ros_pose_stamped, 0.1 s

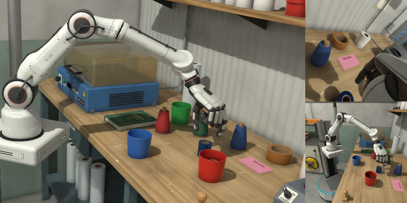R 776 211 115, 0 0 -100, 97 -24 0, 45, tips 21 20 176, 21 113 178, 9 61 105, -14 57 94, -30 55 85. Camera 899 -1310 715, -22 92 -31, 96 26 8
pose: {position: {x: 0.7757, y: 0.2111, z: 0.1150}, orientation: {x: 0.787, y: 0.617, z: -0.003, w: 0.000}}
gripper: {position: 0.0453}
thumb: {thumb_x: 0.0210, thumb_y: 0.0203, thumb_z: 0.1764}
index: {index_x: 0.0212, index_y: 0.1125, index_z: 0.1778}
middle: {middle_x: 0.0092, middle_y: 0.0614, middle_z: 0.1050}
ring: {ring_x: -0.0141, ring_y: 0.0571, ring_z: 0.0938}
little: {little_x: -0.0301, little_y: 0.0555, little_z: 0.0849}

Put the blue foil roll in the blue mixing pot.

pose: {position: {x: 0.7745, y: 0.2106, z: 0.0985}, orientation: {x: 0.787, y: 0.617, z: -0.002, w: -0.001}}
gripper: {position: 0.0451}
thumb: {thumb_x: 0.0213, thumb_y: 0.0196, thumb_z: 0.1764}
index: {index_x: 0.0211, index_y: 0.1130, index_z: 0.1779}
middle: {middle_x: 0.0093, middle_y: 0.0615, middle_z: 0.1046}
ring: {ring_x: -0.0142, ring_y: 0.0572, ring_z: 0.0939}
little: {little_x: -0.0295, little_y: 0.0554, little_z: 0.0846}
